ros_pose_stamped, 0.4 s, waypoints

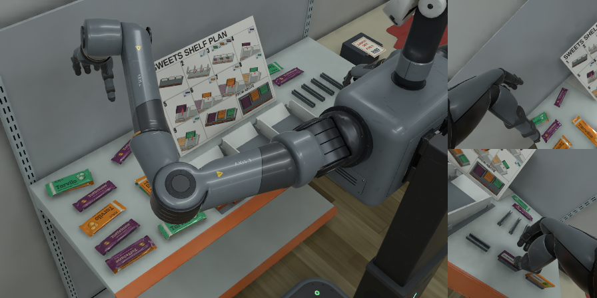R 375 -387 76, 6 1 -100, 100 3 6, 21, tips 16 28 123, 25 66 124, 6 65 124, -13 41 66. L 587 399 399, 1 0 -100, -98 18 -1, 96, tips 17 13 122, 29 -106 123, 6 -107 125, -18 -107 121. Base. Camera -307 838 1194, 50 -47 -73, -66 -75 3
right_pose: {position: {x: 0.3747, y: -0.3866, z: 0.0758}, orientation: {x: 0.696, y: 0.717, z: 0.027, w: 0.019}}
right_gripper: {position: 0.0207}
right_thumb: {thumb_x: 0.0164, thumb_y: 0.0282, thumb_z: 0.1231}
right_index: {index_x: 0.0252, index_y: 0.0656, index_z: 0.1243}
right_middle: {middle_x: 0.0056, middle_y: 0.0652, middle_z: 0.1241}
right_ring: {ring_x: -0.0131, ring_y: 0.0406, ring_z: 0.0664}
left_pose: {position: {x: 0.5871, y: 0.3992, z: 0.3985}, orientation: {x: -0.642, y: 0.767, z: -0.002, w: 0.003}}
left_gripper: {position: 0.0960}
left_thumb: {thumb_x: 0.0169, thumb_y: 0.0127, thumb_z: 0.1219}
left_index: {index_x: 0.0291, index_y: -0.1060, index_z: 0.1235}
left_middle: {middle_x: 0.0056, middle_y: -0.1069, middle_z: 0.1246}
left_ring: {ring_x: -0.0180, ring_y: -0.1070, ring_z: 0.1210}
base: {forward: 0.0000, left: 0.0000, turn_left: 0.000}

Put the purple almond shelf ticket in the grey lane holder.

right_pose: {position: {x: 0.3744, y: -0.3916, z: 0.0750}, orientation: {x: 0.693, y: 0.720, z: 0.024, w: 0.023}}
right_gripper: {position: 0.0204}
right_thumb: {thumb_x: 0.0164, thumb_y: 0.0281, thumb_z: 0.1232}
right_index: {index_x: 0.0248, index_y: 0.0657, index_z: 0.1243}
right_middle: {middle_x: 0.0056, middle_y: 0.0653, middle_z: 0.1240}
right_ring: {ring_x: -0.0132, ring_y: 0.0406, ring_z: 0.0665}
left_pose: {position: {x: 0.5873, y: 0.3999, z: 0.3982}, orientation: {x: -0.642, y: 0.767, z: -0.002, w: 0.003}}
left_thumb: {thumb_x: 0.0168, thumb_y: 0.0126, thumb_z: 0.1220}
base: {forward: -0.0001, left: 0.0000, turn_left: 0.000}
